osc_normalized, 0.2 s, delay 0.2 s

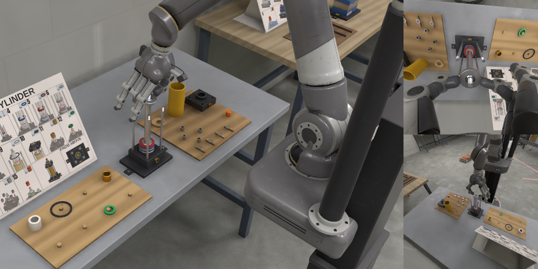R 588 33 241, 18 3 -98, -1 100 3, 39, tips 0 -33 158, 30 94 176, 0 29 161, -30 95 176. Base. Camera -253 967 1101, 44 -65 -62, -78 -62 10

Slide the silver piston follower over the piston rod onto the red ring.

[-0.008, -0.002, -0.098, -0.002, -0.175, -0.001, 0.70, 0.000, 0.000, 0.000, 0.000, 0.000, 0.000, 0.000, 0.000, 0.000, 0.000, 0.000, 0.000, 0.000, 0.000, 0.000]
